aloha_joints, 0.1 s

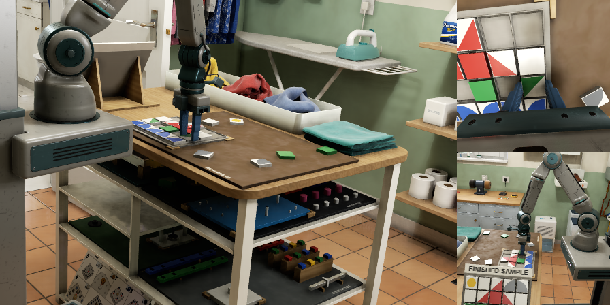R joints 24 33 15 132 -28 17 22, 420 -68 32, 1 0 -100, -12 -99 0, 41. Torso joints 529. Base. Camera -800 -1265 523, 72 62 -30, 67 -74 8
[0.419, 0.573, 0.262, 2.307, -0.481, 0.305, 0.384, 0.37, 0.529, 0.000, 0.000, 0.000]

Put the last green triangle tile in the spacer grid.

[0.417, 0.575, 0.259, 2.307, -0.482, 0.302, 0.385, 0.52, 0.529, 0.000, 0.000, 0.000]
